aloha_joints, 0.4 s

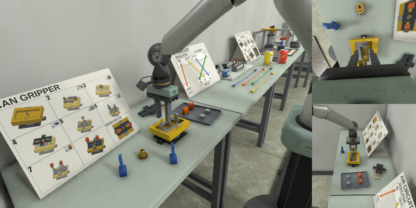R joints 49 34 -8 95 6 52 120, 357 -448 906, 0 0 -100, 1 -100 0, 33. Torso joints 478. Camera 804 -42 1229, -65 -64 -41, -67 73 -8
[0.854, 0.594, -0.140, 1.650, 0.105, 0.903, 2.097, 0.30, 0.478]

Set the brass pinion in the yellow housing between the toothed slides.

[0.750, 0.795, -0.097, 1.384, 0.087, 0.967, 2.239, 0.30, 0.478]
